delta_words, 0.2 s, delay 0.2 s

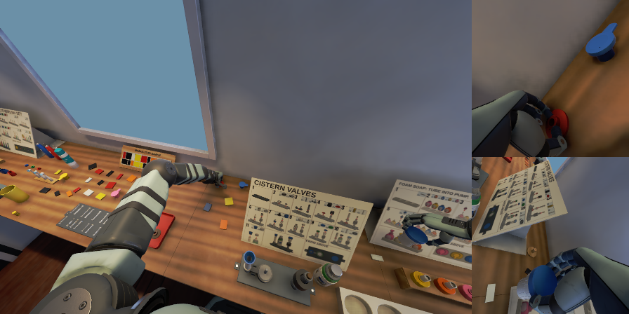R 591 539 191, 0 100 -1, -56 0 83, 46, tips 12 11 104, 18 69 105, 3 70 106, -11 63 102. L -96 748 550, 0 100 0, -27 0 -96, 8, tips 15 -24 90, 15 -52 92, 5 -38 53, -8 -35 48. Base. Head 16 44. Camera 751, 0 70 72, 100 0 0

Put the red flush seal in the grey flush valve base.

R right 0 close 15t501520497i500489499m500493499r501498500 L up 34 away 1 tipaway 0 close 8t501486493i502515491m500500500r500499499
